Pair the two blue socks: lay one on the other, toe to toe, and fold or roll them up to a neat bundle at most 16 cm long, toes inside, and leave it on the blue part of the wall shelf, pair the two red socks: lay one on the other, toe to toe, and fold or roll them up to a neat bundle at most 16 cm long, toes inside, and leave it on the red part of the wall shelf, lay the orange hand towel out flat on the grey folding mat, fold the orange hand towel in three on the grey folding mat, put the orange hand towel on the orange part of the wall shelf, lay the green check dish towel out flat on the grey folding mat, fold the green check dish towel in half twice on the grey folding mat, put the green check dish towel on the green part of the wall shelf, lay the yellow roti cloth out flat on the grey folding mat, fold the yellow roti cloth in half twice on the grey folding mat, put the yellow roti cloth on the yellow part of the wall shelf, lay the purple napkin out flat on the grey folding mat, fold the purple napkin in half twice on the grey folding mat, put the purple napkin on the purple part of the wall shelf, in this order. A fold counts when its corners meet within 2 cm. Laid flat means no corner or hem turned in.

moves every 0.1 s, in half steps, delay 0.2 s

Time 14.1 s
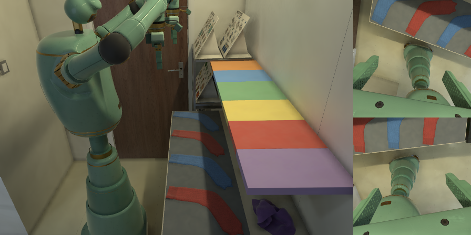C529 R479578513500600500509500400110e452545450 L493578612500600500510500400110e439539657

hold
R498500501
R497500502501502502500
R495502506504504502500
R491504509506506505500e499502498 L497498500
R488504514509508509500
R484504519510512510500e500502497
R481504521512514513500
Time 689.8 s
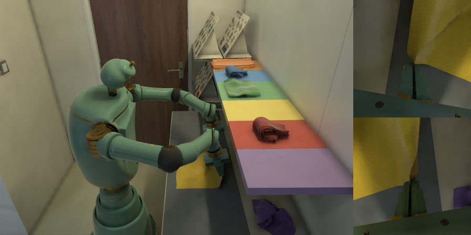C529 R547710493528596499596472498002e489640437 L552710558526597499403526501002e494660617

hold
L498498501
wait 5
B496500500
B484500500
B469500500
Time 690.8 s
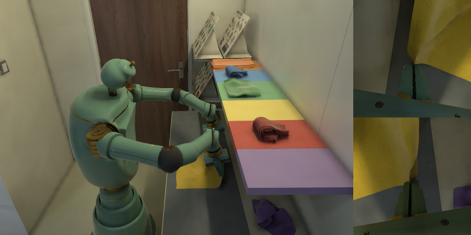C529 R547710493528596499596472498002e488640437 L552710559526597499403526501002e493659617

R490494500499500498500 L490492500500500497500 B457500500
R493494500 B451500500
B451500500
B458500500
B471500500
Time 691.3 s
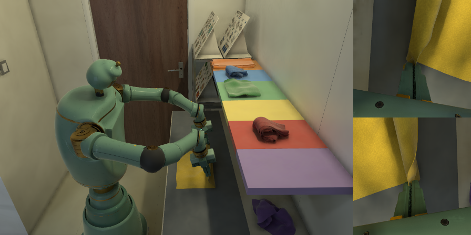C529 R523710493528596499596472498002e466640438 L528710559527596500404527501002e470659618

B486500500
hold
hold
hold
L496496501
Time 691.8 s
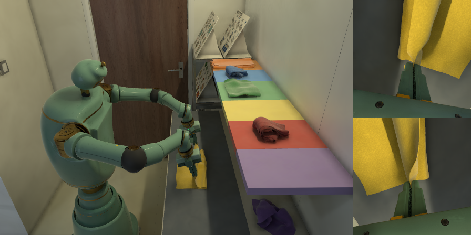C529 R516711493527596499596473498002e458640438 L521711559526596500404526501002e463659618

hold
hold
hold
hold
R490500500500500490500 L491500501500498490500
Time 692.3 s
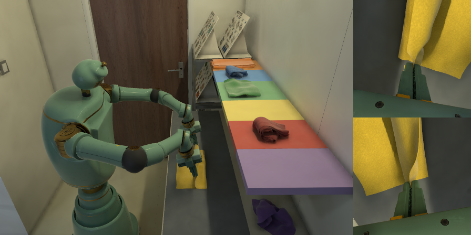C529 R516710493528596499596472498002e458640438 L520710559527596500404527501002e463659618

R483502500500498480500 L482502503500498480500
R476504500500496476500 L476506505501498474500
R476508500500496473500 L477508506500498473500
R477512502501498470500 L476512505499498471500
R474514504501498470500 L475514506499498468500
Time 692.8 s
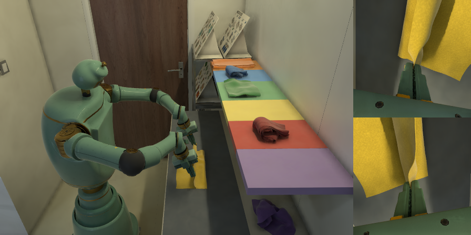C529 R512711493542591499591458500002e455642432 L517711560541591501409541500002e459662624

R474514504501498470500 L475514503501498470500
R474516501499498471500 L474516501500498473500
R476520500500498473500 L474518499500498473500
R477520502501498474500 L476518500501498474500
R478520501501498477500 L477516499501498477500
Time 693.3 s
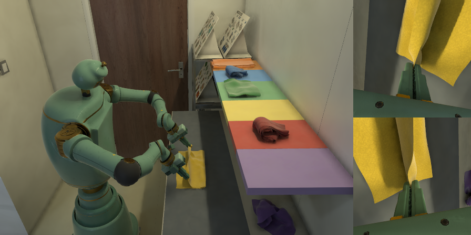C529 R505715494565576501576435501002e452650428 L510715561565576501424565498002e454670630

R481518501502498482500 L480514500502498482500
R490510503500500490500 L490508500500498490500
R496502501499500496500 L496504501499500496500
hold
hold
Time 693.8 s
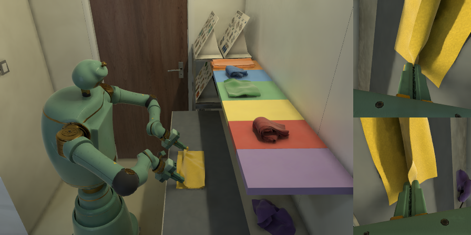C529 R501720495577564502564423502002e450657427 L505719561576564502436576497002e451676630

hold
L500498500
hold
R497500500 L493502500
R494502499500502497500 L487504499500502497500
R494504499499502496500 L483504500
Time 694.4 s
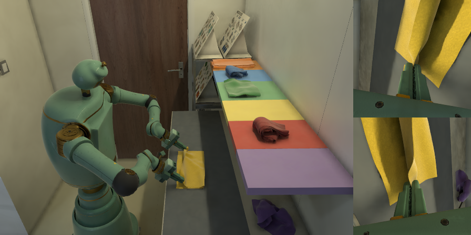C529 R500720495577564502564423502002e450657427 L505719561576564502436576497002e451676630

R494506499499502496500 L481504501500502497500
R494508499 L483506500499502496500
R496506498500502497500 L483508500500502497500
R498508497500504497500 L483510500
R498510497500504500500e503502505 L487510499500502500500
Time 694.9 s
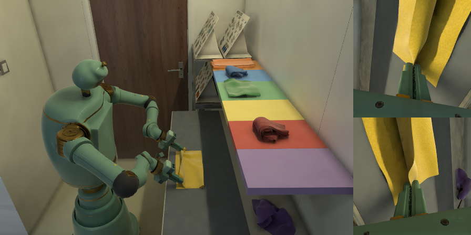C529 R499722494579562501562421501002e450660427 L500721561578562501438578499002e449678631

R498506497 L493506500
hold
hold
hold
hold
hold
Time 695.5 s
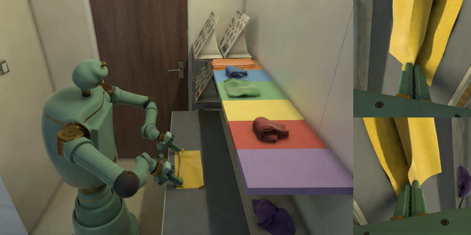C529 R499723494579562500562421499002e450660428 L498722560578562500438578499002e448679632

R499500498
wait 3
R500496500500502500514 L500498500500502500514
R502494499500502500513 L503494500502502499513
R503494500 L503494500
R504494499500502500507 L503494500500502500507
R504494499 L503492500
R503496500500500500507 L503492498499500498507e506490501
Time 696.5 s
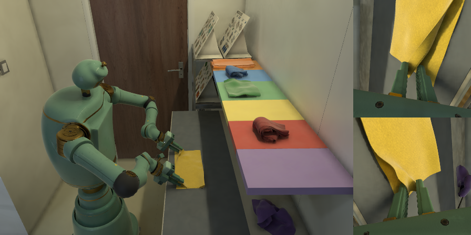C529 R499722494579562499562421499016e450660428 L499722561578562499438578500015e449678632

R503494500 L503492498
R503494500500500500507 L502494499500500500506
R503492500 L501494502
R503494500500500500507 L503494500500500500507
R503494500 L503492500
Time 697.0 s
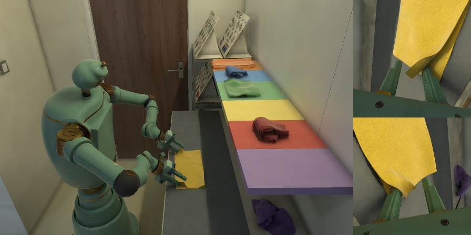C529 R501720494579562499562421499035e450659428 L500720561579562499438579500035e449677632

R500496500 L501494502
R491496501500500503500 L490496503500500503500
R480498502 L480498502501502504500
R474500501500500503500 L476498500501500504500
R473500500501500504500 L473500500499500506500
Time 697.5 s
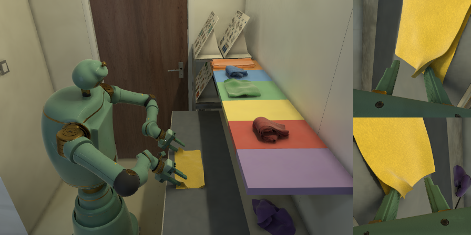C529 R499719494578562499562422499042e450659428 L498719561578563498437578501042e449676633

R474498499501500509500 L473498500500500507500
R473496500499500513500 L471498501501500512500
R471496501499500513500 L471496501501500514500
R473494500501500514500 L473494500501500514500
R484486499500502517500e503472498 L483488500500500517500
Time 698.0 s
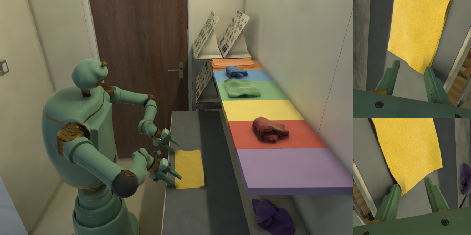C529 R492719494573568499568427499042e449658426 L491718561572569498431572501042e448677634

R494480499500502520500 L494482499500500520500
R498476501501500522500 L500476500501498522500
R496476501501500522500 L497474500501500522500
R496474501501500522500 L497472500501500522500
R497474500500500520500 L498474501501500519500
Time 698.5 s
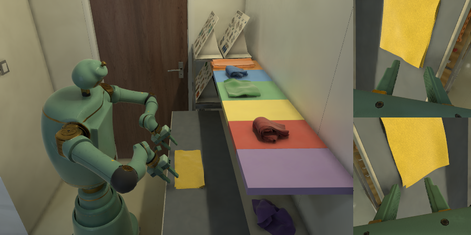C529 R489715494560580499580440498042e450649425 L489714561559581499419559501042e451671634

R498484501 L499484498501500512500
R498496501500500503500
hold
hold
R496496501502510503500 L505494497502510503500
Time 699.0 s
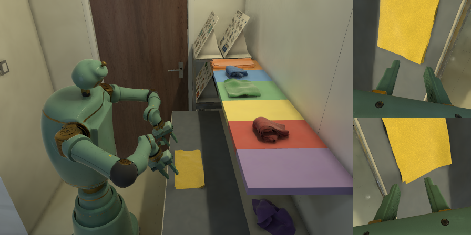C529 R489711494550586499586450498042e450645426 L488710561549587499413549501042e453667633

R494492502507518507500 L513490491505518506500
R492492503509522509500 L517488486506522508500
R488494501507524510500 L516490481506526508500
R488494501507526510500 L516492478507526510500
R490494503509528509500 L518490477507526510500
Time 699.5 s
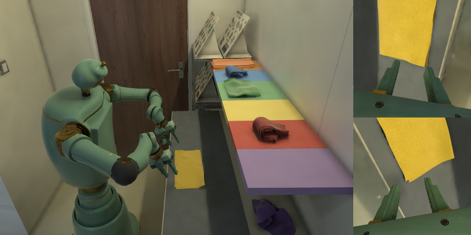C529 R486709494543590495588457479042e451643427 L492708557543590495412543521042e455665631

R489496505509530509500 L519490474507530510500
R489496508508530511500 L519492474510530510500
R489496508508530511500 L516492471508530511500
R487498507510532510500 L514492468508532511500
R486500508511532512500 L514494465508532511500
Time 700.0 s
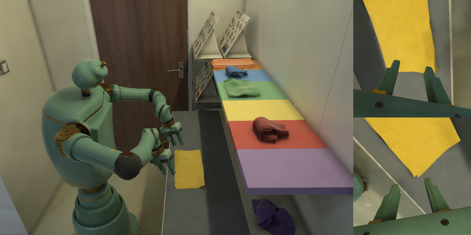C529 R484708496534594492582466454042e454640431 L497706550532594492417532545042e459663624

R486500508511532512500 L514496465508532511500
R487500509510532510500 L513498466510532510500
R488500511510532510500 L510500463510532510500
R487502512510532510500 L508504460508532511500
R488504514509532513500 L507506455507532510500
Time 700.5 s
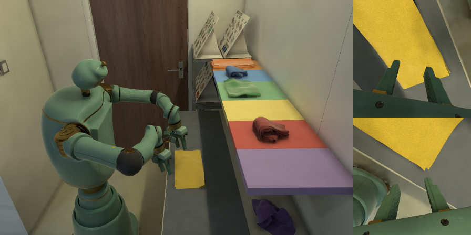C529 R480709498521597493566480427042e455638433 L501705540518598493433518572042e464661611

R487506517509530513500 L506508454507532510500
R487506519510530510500 L506510454507530510500
R487508519509530509500 L505512452509528509500
R487510519509526509500 L505512452509526509500
R487508519509526509500 L506512454506526508500
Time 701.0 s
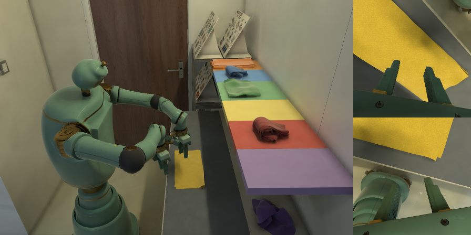C529 R477711503509600497542493409042e457638436 L503708527506600497456505590042e466661593

R488506518509526509500 L503514453506526508500
R488508518509522509500 L503514456507524507500
R489508515507518507500 L502510462506520505500
R494504509503512505500 L499506478
L499502496
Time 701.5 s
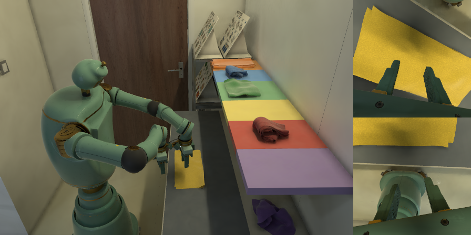C529 R474713508501600504521503402042e458640438 L504712515497600504478496598042e464660573

R500498503 L501500502499500498500
hold
hold
hold
B502501498
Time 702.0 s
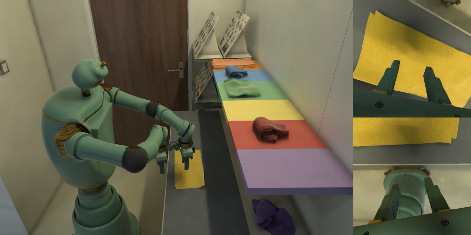C529 R474713509500600504519504402042e458640438 L504713514497600504479496598042e463660572

B505502494
B509502490
B512503487
B515505484
L498498501 B518505481
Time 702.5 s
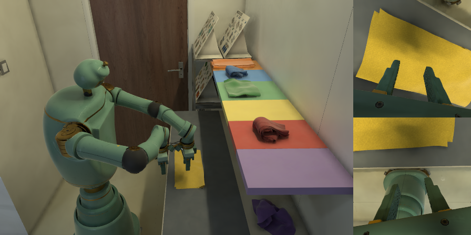C529 R477713506500600504515504401042e459640437 L508713511497600504483496598042e468660570

B520506479
B521506477
B522506477
B522506477
B521506477
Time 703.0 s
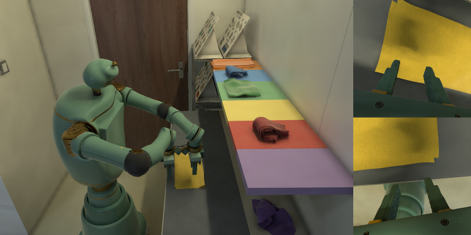C529 R486713500501600504507504400042e462640433 L517713502498600504491496600042e482660565

B519506479
B518505481
B515504484
B512504487
B509503491
